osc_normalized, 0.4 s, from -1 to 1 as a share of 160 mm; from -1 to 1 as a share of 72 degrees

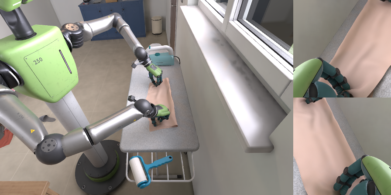R 587 87 895, 1 2 -100, 41 91 3, 24, tips 11 10 125, 23 49 124, 6 49 123, -10 43 56, -22 42 51. L 467 359 895, 3 -1 -100, -98 19 -4, 0, tips 15 -40 123, 23 -54 125, 6 -53 124, -10 -43 56, -22 -42 50. Camera 770 -387 1547, -33 64 -69, 92 38 -8

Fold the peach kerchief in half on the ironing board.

[-0.022, -0.037, 0.003, 0.000, 0.000, 0.000, 0.49, 0.000, 0.000, 0.000, 0.000, 0.000, 0.000, 0.000, 0.000, 0.000, 0.000, 0.000, 0.000, 0.000, 0.000, 0.000, 0.000, 0.000, 0.000, 0.000, 0.000, 0.000, 1.00, 0.000, 0.000, 0.000, 0.000, 0.000, 0.000, 0.000, 0.000, 0.000, 0.000, 0.000, 0.000, 0.000, 0.000, 0.000]
